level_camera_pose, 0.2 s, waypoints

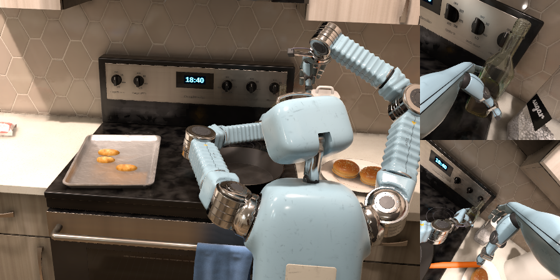R 321 417 1452, 0 100 0, 8 0 100, 108, tips 16 23 126, 25 155 127, 7 155 127, -11 156 122, -28 156 103. L 298 647 1693, 83 44 36, 40 0 -92, 75, tips 16 -32 127, 25 -123 127, 6 -125 127, -11 -130 122, -28 -127 106. Camera 707, 1 39 92, 100 -3 0
R580604613500600500508500600108t500500500i500500500m500500500r500500500l500500500 L575662673583544536540500408075t500500500i500500500m500500500r500500500l500500500

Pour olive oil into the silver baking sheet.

L575662673583544536540500408074t500499500i500505500m500499500l500499500
